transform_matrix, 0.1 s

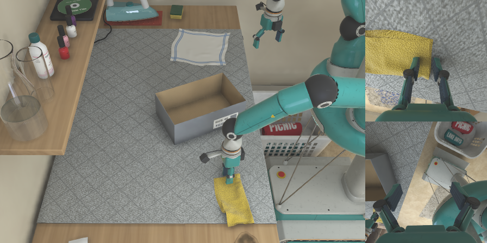R 390 -201 229, 0 0 -100, -90 -43 0, 96. L 570 302 17, -1 9 -100, 20 -98 -9, 28. Camera 738 1081 1151, 0 -68 -74, -100 0 1
right matrix: 0.431 -0.903 0.000 0.390 -0.903 -0.431 0.002 -0.201 -0.002 -0.001 -1.000 0.229; gripper: 0.096
left matrix: 0.980 0.196 -0.010 0.570 0.197 -0.977 0.086 0.302 0.007 -0.086 -0.996 0.017; gripper: 0.028

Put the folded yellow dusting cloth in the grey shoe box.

right matrix: 0.431 -0.903 -0.001 0.391 -0.903 -0.431 0.002 -0.201 -0.002 0.000 -1.000 0.229
left matrix: 0.981 0.194 -0.019 0.569 0.195 -0.977 0.087 0.307 -0.001 -0.089 -0.996 0.013; gripper: 0.010
